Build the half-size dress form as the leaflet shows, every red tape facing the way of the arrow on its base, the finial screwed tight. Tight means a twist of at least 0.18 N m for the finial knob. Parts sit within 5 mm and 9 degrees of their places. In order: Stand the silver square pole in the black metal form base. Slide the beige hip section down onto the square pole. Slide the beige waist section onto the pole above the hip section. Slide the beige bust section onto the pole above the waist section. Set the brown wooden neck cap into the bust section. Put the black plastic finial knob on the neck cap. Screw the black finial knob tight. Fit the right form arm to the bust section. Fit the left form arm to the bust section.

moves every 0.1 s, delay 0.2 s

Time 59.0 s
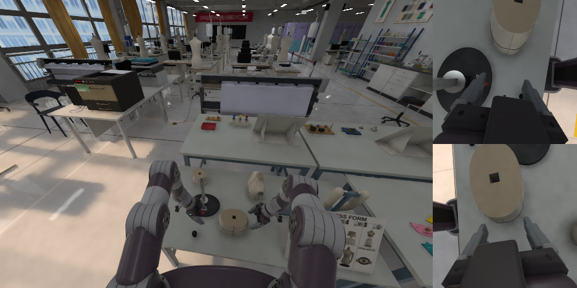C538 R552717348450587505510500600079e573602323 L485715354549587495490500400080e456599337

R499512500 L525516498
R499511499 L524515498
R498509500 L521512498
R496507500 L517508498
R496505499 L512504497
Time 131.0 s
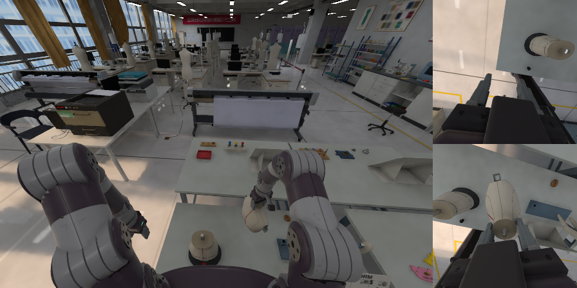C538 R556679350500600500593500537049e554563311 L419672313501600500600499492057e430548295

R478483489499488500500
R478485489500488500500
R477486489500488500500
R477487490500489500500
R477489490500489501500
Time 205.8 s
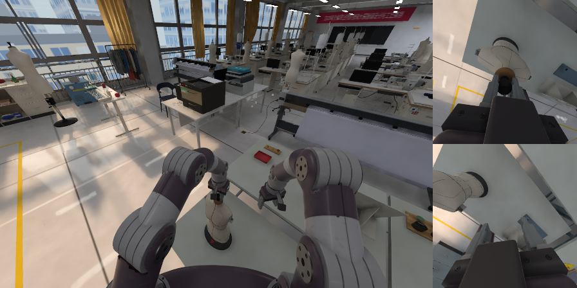C538 R564663342500600500598500519068e557552298 L505670356499600500586500449028e483563312

L499499499500539500497
L499499498500539500497
L499499498500538500497
L499499499500539500500
L499499499500539500500
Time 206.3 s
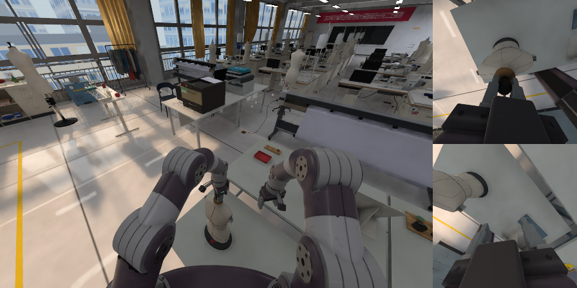C538 R564663342500600500598500519068e557552298 L505670356500600500529500404028e483563312

L499499498500539500500
L499499498500538500500
L499499499500538500500
L499499499500539500500
L499499499500539500500
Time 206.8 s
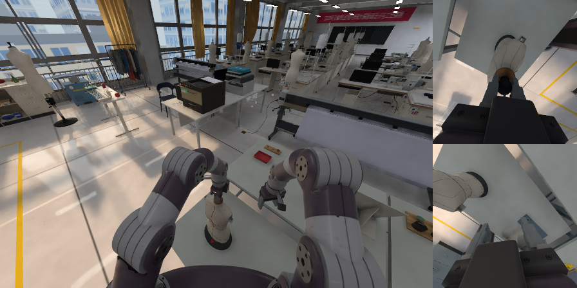C538 R564663342500600500598500519068e557552298 L505670356500600500456500410028e482563312

L499499499500539500500
L499499499500538500500
L499499498500538500500
L499499498500531500500
L499499499500516500500
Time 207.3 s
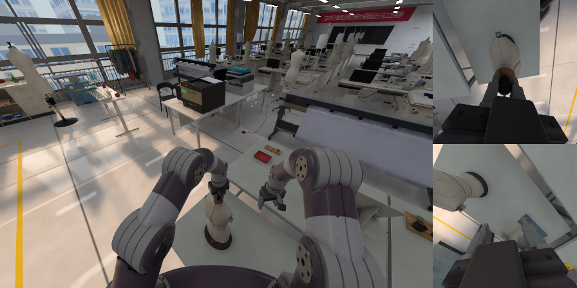C538 R564663342500600500598500519068e557552299 L505670356500600500407500464028e482563312

hold
hold
L499499499500500500515
hold
hold
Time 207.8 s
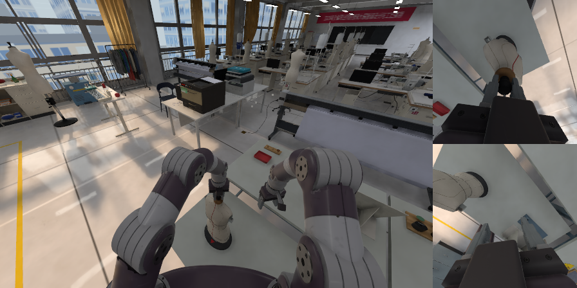C538 R564663342500600500598500519068e557552299 L505670356500600500400500493028e482563312

hold
hold
hold
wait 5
L499499499500494500500
L499499499500482500500
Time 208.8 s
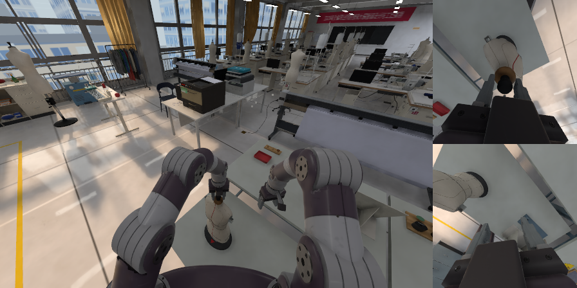C538 R564663342500600500598500519068e557552299 L505670356500600500400500493043e482563312

L499499499500473500500
L499499498500470500500
L499499498501470500500
L500500499501470500500
L500499499500470500500
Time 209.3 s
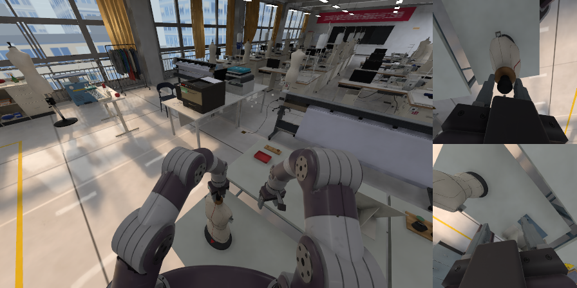C538 R564663342500600500598500519068e557552298 L505670356500600500412500453043e482563312

L499499499500470500500
L499499499500470500500
L499499499500470500500
L499499499500470500500
L498499499500470500500
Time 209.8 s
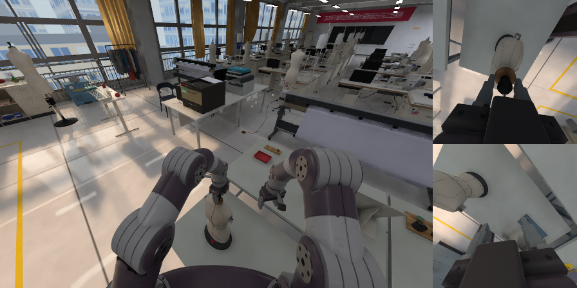C538 R564663342500600500598500519068e557552299 L505670356500600500452500412043e482563312

L498499499500470500500
L499499499500470500500
L500500498500470500500
L500500498500470500500
L499499499500470500500
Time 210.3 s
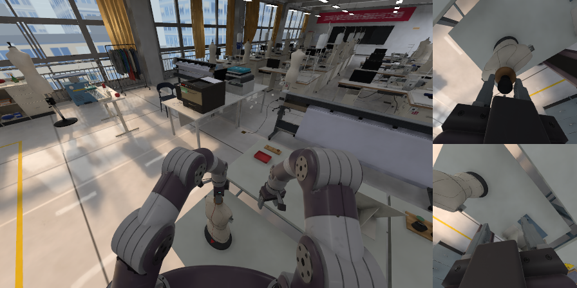C538 R564663342500600500598500519068e557552299 L505670357500600500508500400043e482563312

L499499499500471500500
L499499499500471500500
L499499499500470500500
L499499499500469500500
L499499498500470500500
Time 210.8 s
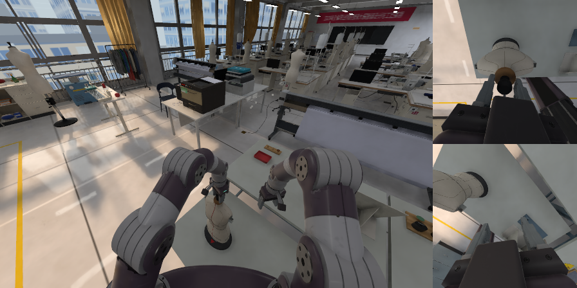C538 R564663342500600500598500519068e557552299 L505670356499600500562500421043e482564312

L499499498500470500500
L499499499500471500500
L499499499500471500500
L499499499501470500500
L499499498501470500500
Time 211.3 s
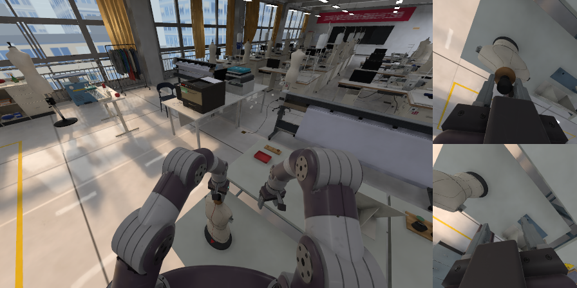C538 R564663342500600500598500519068e557552299 L505670356499600499595500468043e482564312

L500500498500476500500
L500500499500488500500
hold
hold
hold
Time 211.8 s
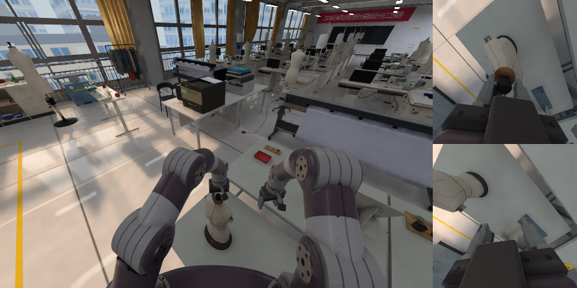C538 R564663342500600500598500519068e557552299 L505670356499600500600501508043e483564312

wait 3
L499499499500500500497
L499499499500500500497
L499499499500500500497
hold
L499499499500500500497
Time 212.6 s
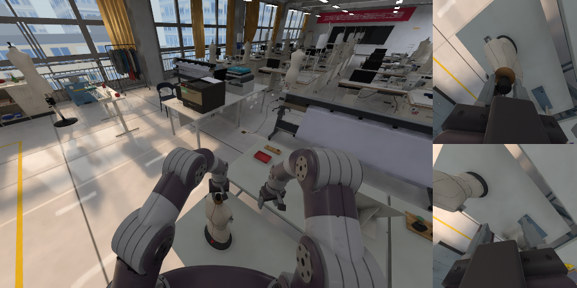C538 R564663342500600500598500519068e557552299 L505670356499600500600501507038e483564312

hold
L499499499500500500497
hold
L499499499500500500497
hold
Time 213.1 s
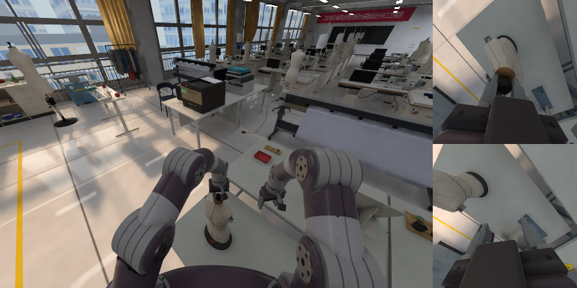C538 R564663342500600500598500519068e557552299 L505670356499600499600501507032e483564312

L499499498500500499497
hold
L499499499500500500497
L500499499500500500497
L500499499500500500497
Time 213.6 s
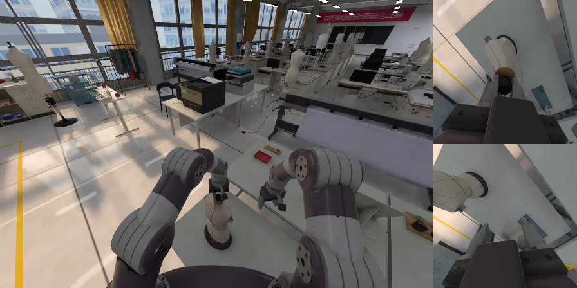C538 R564663342500600500598500519068e557552298 L505670356499600499600501507028e482564312

L499499499501500500497
L499499499501500500497
L499499498500500500500
L499499499500500500497
L499499499500500500497
L499499499500500500497
